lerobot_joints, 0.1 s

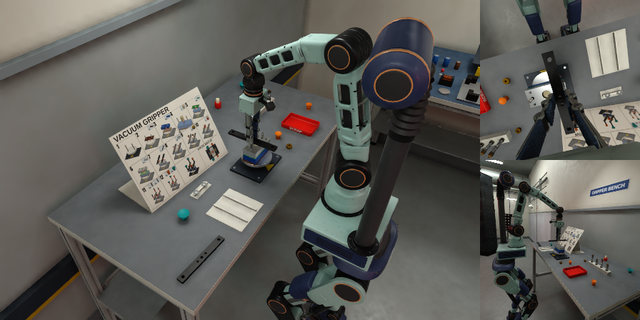R joints -20 8 -30 115 5 59 -13, 419 -57 1023, 0 0 -100, -1 100 0, 23. Torso joints 329. Base. Camera -143 887 1857, 41 -63 -65, -84 -55 0
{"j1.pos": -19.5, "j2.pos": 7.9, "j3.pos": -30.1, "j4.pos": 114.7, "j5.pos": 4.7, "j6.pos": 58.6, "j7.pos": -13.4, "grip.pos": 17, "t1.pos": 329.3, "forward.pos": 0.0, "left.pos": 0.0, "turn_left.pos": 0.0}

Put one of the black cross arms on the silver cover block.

{"j1.pos": -19.5, "j2.pos": 8.3, "j3.pos": -30.0, "j4.pos": 115.6, "j5.pos": 4.7, "j6.pos": 57.3, "j7.pos": -13.4, "grip.pos": 0, "t1.pos": 329.3, "forward.pos": 0.0, "left.pos": -0.2, "turn_left.pos": 0.0}
